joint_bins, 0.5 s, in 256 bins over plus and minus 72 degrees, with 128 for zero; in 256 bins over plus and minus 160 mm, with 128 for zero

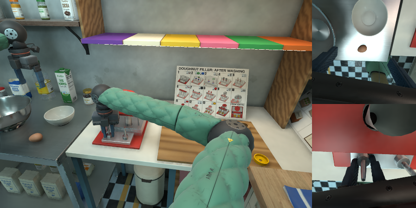R joints 83 19 -86 101 83 -92 55, 705 114 45, 0 0 -100, 45 -89 0, 25. L joints 96 71 -77 111 -82 107 -139, 674 459 269, 0 0 -100, 0 -100 0, 110. Torso joints 615. Base. Camera 202 -290 551, 83 28 -49, 32 -95 1

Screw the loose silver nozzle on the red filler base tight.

128 128 128 128 127 127 130 28 128 128 128 128 128 128 128 255 128 128 128 128
